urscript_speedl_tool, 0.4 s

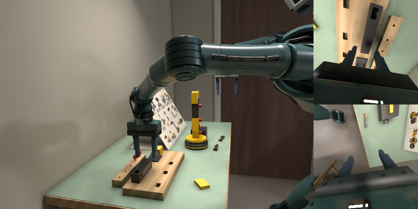R 350 183 1217, 0 100 0, -95 0 31, 74. L -54 324 796, 0 100 0, -95 0 31, 52. Base. Camera 1164, -1 18 98, 100 5 0

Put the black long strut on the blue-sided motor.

speedl(in_tool([0.000, 0.000, 0.000, 0.00, 0.00, 0.00]), a=5) # right
rq_move(84) # right
speedl(in_tool([-0.002, 0.000, 0.063, -0.01, 0.02, 0.00]), a=5) # left
rq_move(135) # left
set_base([0.000, 0.000, 0.000])
